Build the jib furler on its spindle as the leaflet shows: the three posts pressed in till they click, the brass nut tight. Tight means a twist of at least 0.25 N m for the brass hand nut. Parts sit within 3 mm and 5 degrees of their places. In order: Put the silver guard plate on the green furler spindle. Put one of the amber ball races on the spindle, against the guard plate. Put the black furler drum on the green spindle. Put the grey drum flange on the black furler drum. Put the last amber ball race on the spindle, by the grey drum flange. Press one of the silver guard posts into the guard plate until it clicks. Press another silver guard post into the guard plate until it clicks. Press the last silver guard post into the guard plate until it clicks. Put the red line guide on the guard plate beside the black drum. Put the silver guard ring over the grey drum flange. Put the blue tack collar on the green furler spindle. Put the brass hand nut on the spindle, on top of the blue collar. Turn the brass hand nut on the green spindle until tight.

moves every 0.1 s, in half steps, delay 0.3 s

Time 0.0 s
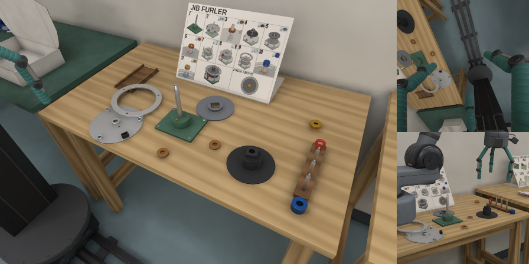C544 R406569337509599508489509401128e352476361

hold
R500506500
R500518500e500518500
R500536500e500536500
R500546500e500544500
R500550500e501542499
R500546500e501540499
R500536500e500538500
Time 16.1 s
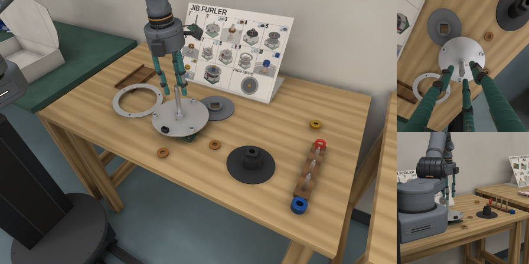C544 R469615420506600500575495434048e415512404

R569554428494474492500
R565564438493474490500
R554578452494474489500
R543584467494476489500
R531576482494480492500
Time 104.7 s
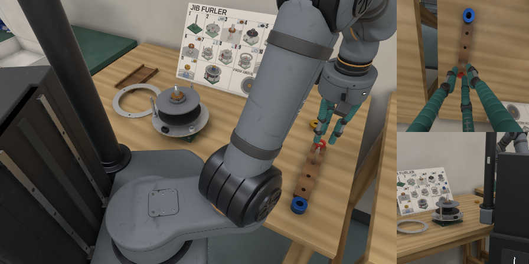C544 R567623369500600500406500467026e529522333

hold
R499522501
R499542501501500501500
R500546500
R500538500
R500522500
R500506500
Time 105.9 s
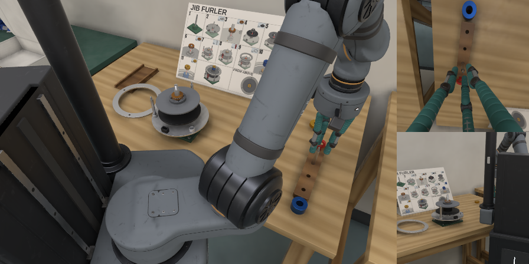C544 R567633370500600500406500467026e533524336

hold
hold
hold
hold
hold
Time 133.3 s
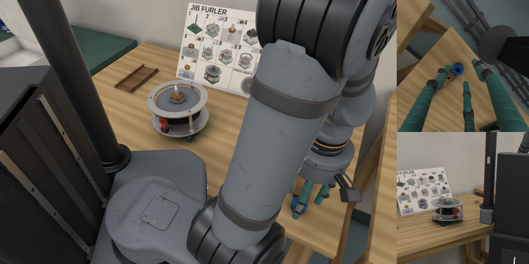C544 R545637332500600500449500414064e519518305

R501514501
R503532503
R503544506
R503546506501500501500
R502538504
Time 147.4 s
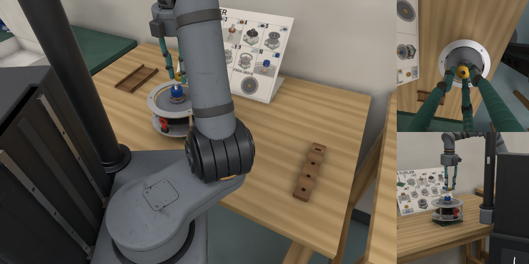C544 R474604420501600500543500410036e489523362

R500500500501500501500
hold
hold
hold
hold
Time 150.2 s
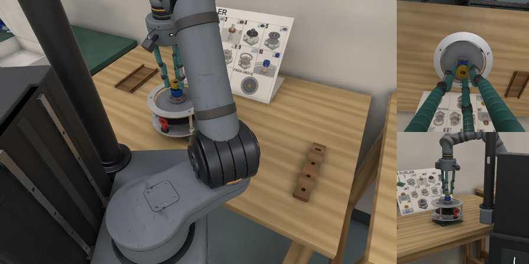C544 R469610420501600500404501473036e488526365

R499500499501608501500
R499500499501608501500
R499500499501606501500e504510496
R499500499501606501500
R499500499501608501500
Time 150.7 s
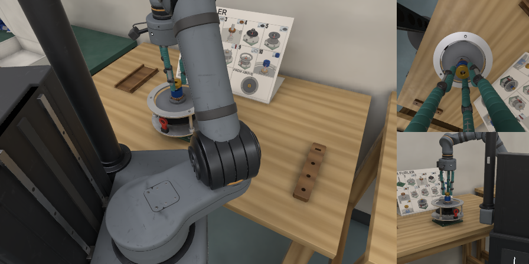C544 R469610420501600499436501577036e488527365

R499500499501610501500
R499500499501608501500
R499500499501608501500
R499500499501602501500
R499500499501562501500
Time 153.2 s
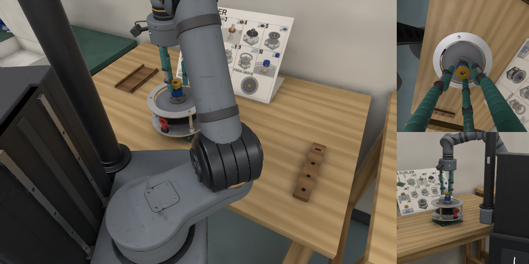C544 R469610420499600500437499577045e488527364

R500500500500396500500
R500500500501398499500
R500500500501400499500
R500500500499400499500
R500500500499398499500
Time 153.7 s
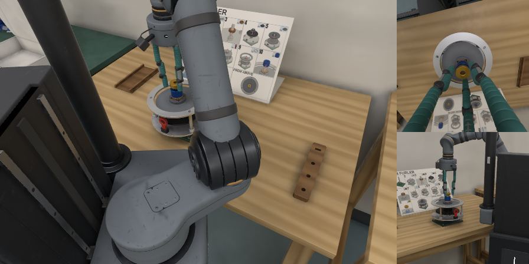C544 R469610420500600500401500489045e488526364

R500500500500398500500
R500500500501398499500
R500500500501396499500
R500500500499398499500
R501500501499398499500
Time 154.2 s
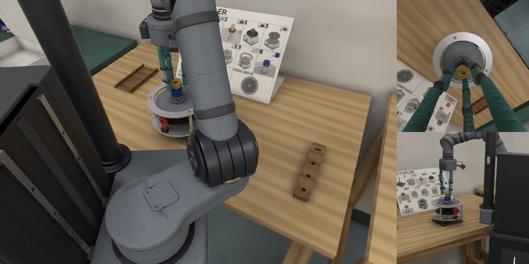C544 R469610420499600500453500412045e488525364

R501500501501398499500
R500500500501396499500
R499500499500396500500
R500500500500404500500
R500500500500442500500
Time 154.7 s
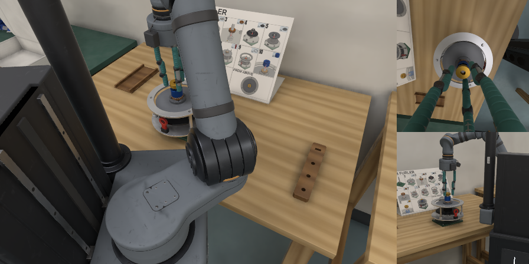C544 R469610420500600500539500408045e488525364

R500500500501480499500
hold
R500500500500502500460
R500500500500502500460
R500500500500500500460
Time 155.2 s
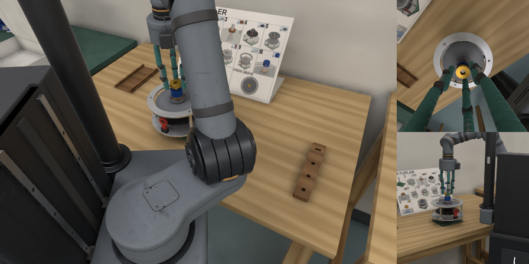C544 R469610420500600500588500452045e488524364

R500500500500500500461
hold
hold
R500500500500508500500
R500500500499546501500
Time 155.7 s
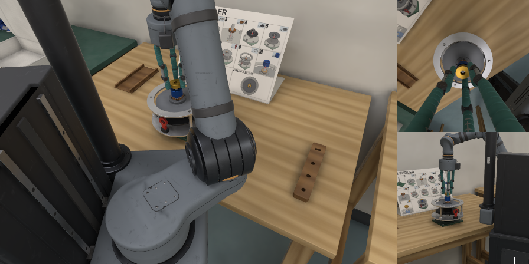C544 R469610420500600500587500451036e488524364

R500500500499586501500
R499500499499606501500e501508501
R499500499499608501500
R500500500500608503500
R500500500500610503500
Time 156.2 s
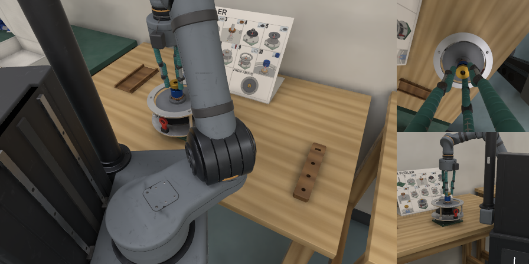C544 R469610420500600500566500425036e487524364

R500500500500610503500
R500500500500608503500
R500500500500608503500
R499500499500606503500
R499500499502608504500
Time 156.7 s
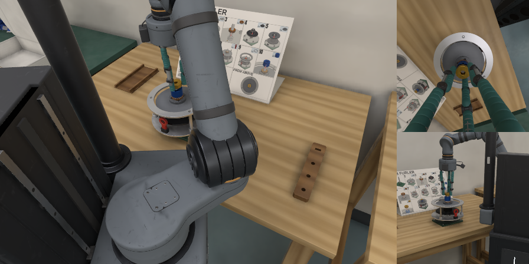C544 R469610420501600500468500405036e487526365

R499500499502608504500
R499500499501608501500
R499500499501608501500
R499500499501608501500e504506496
R499500499501610501500
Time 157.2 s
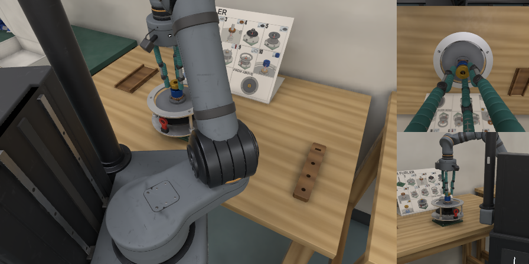C544 R469610420501600500401500490036e488526365

R499500499501610501500
R499500499501608501500
R499500499501608501500
R499500499501608501500
R499500499501608501500
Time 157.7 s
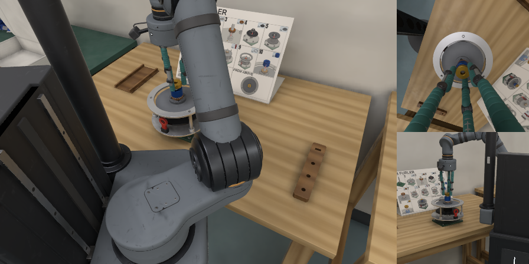C544 R469610420500600499441501581036e488527365

R499500499501610501500
R499500499501610501500
R499500499501608501500
R499500499501608501500
R499500499501600501500
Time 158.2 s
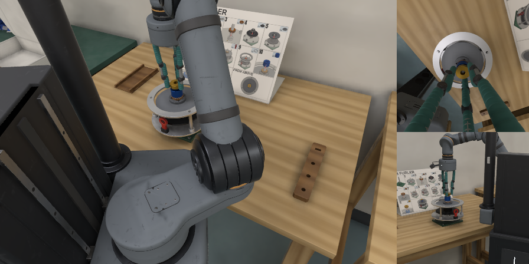C544 R469610420500600500541500591036e488528365

R499500499501562501500
R499500499501522501500
hold
hold
R499500499501498501514
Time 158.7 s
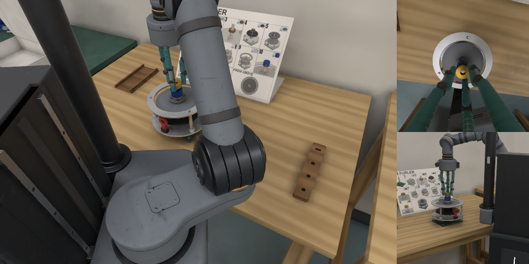C544 R469610420500600500594500535036e488529365

R499500499501498501509
hold
hold
R501500501500492500500
R500500500500456500500
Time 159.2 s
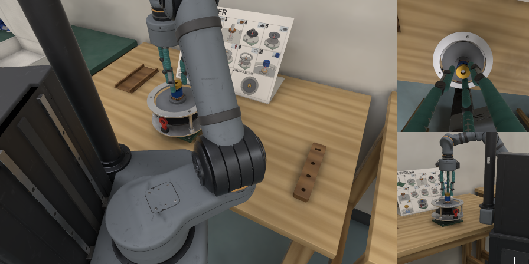C544 R469610420500600500594500535045e488529364

R500500500500418500500e501502499
R500500500500402500500
R500500500501400499500
R499500501501398499500
R500500500500398500500
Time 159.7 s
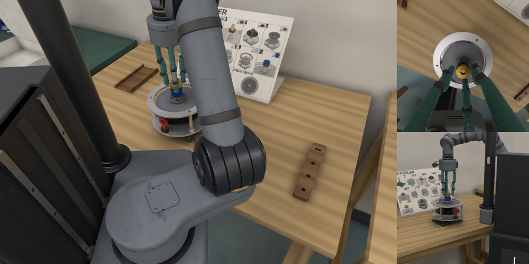C544 R469610420500600500571500570045e488528364

R501500501500400500500
R501500501500400500500
R500500500501398499500
R499500499501398499500
R500500500499400499500
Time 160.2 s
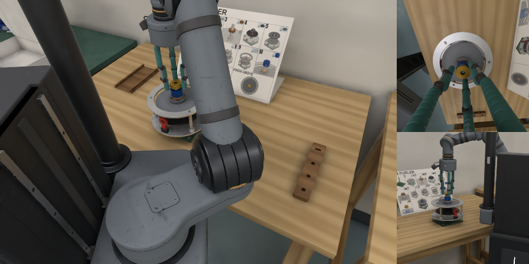C544 R469610420500600500483500598045e488528364

R501500501499400499500
R500500500500398500500
R500500500500398500500
R500500500501400499500
R500500500501400499500
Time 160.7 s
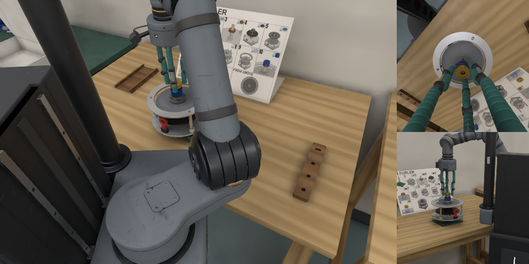C544 R469610420500600500413500549045e488527365

R500500500500400500500
R500500500499402499500
R500500500499400499500
R500500500500398500500
R500500500501400499500
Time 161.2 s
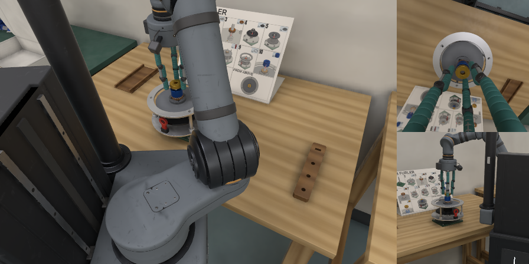C544 R469610420500600500414500448045e488526364

R500500500501400499500
R500500500500398500500
R500500500500398500500
R500500500501400499500
R500500500501400499500
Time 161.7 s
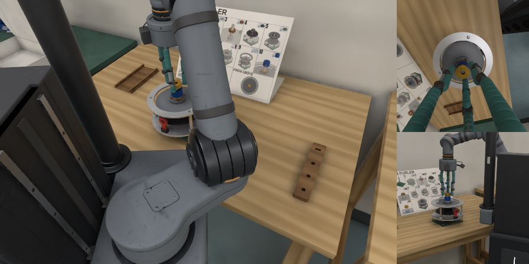C544 R469610420500600500485500401045e488525364

R500500500499400499500
R500500500499406499500
R500500500501442499500
R500500500501480499500
hold
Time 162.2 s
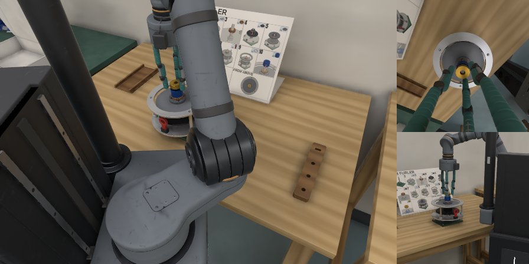C544 R469610420500600500579500438045e488525365

R500500500500502500460
R500500500500502500460
R500500500500500500460
R500500500500500500460
hold
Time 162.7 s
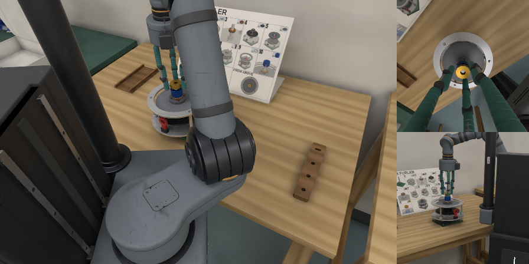C544 R469610420500600500588500453043e487525364

hold
R500500500499508501500
R500500500499546501500
R499500499500586500500
R499500499500604500500
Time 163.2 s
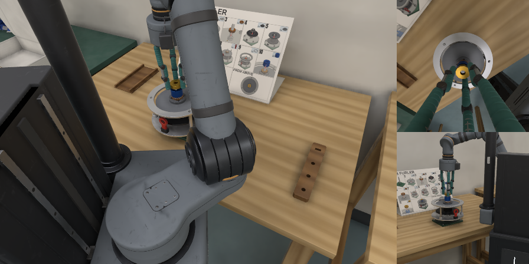C544 R469610420500600500588500453037e487525364

R499500499500608503500e504508501
R500500500500610503500
R500500500500610503500
R500500500500610503500
R499500499500608503500
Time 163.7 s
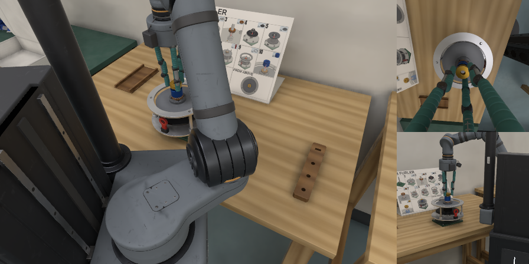C544 R469610420500600500521500402036e488525364

R499500499500608503500
R499500499500608503500
R499500499500608503500
R499500499500608503500
R499500499500608503500
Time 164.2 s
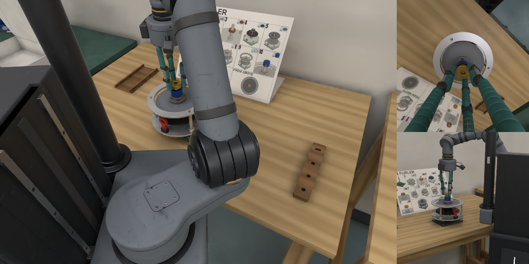C544 R469610420500600500426500433036e488526365

R499500499501608501500
R499500499501608501500
R499500499500608503500
R499500499500608503500
R499500499501610501500e503508497
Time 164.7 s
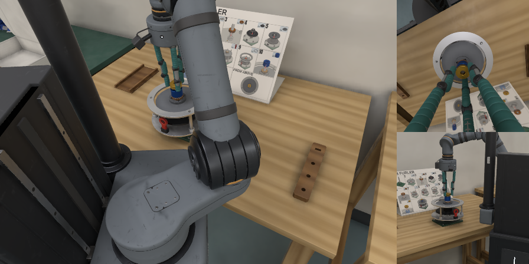C544 R469611420501600500404501529036e488526365

R499500499501610501500
R499500499501608501500
R499500499500608503500
R499500499500608503500
R499500499501610501500
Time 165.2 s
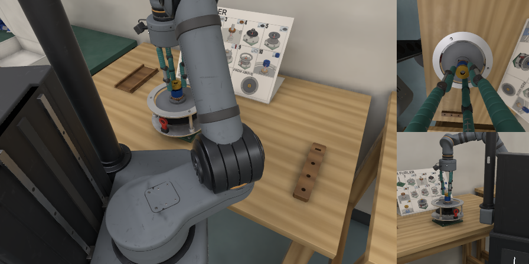C544 R470611420500600500477500597036e488528364

R499500499499610501500
R499500499500608503500
R499500499501602501500
R499500499499564501500
hold
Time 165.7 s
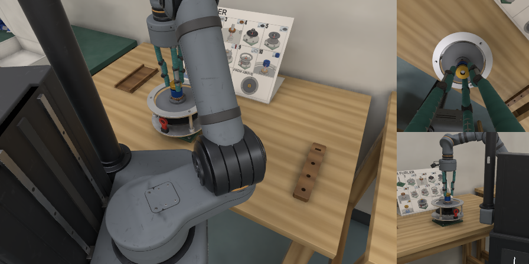C544 R470611420500600500573500569036e488529364

hold
R499500499500500500500
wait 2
R499500499500500500514
R499500499500500500509
hold
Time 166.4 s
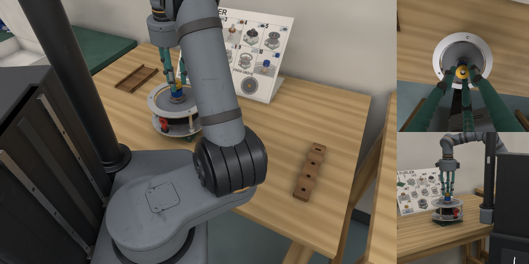C544 R470611420500600500593500536036e488529364

R501500501
R501500501500492500500
R501500501500454500500
R500500500500412500500
R500500500500394500500
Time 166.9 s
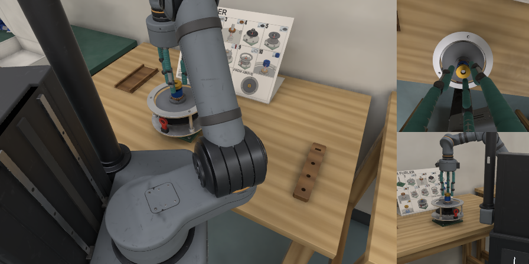C544 R469611420500600500593500537045e488529364

R500500500500392500500
R500500500500390500500
R500500500501390499500
R500500500501392499500
R500500500500392500500
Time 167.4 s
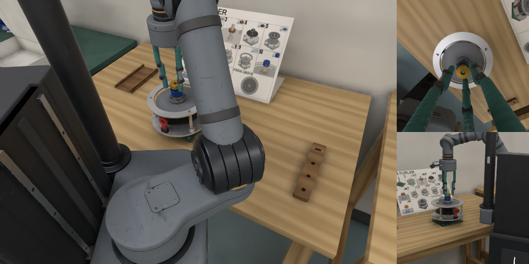C544 R469611420500600500533500595045e488528364

R501500501500392500500
R501500501500392500500
R500500500501392499500
R499500499501390499500
R499500499500390497500
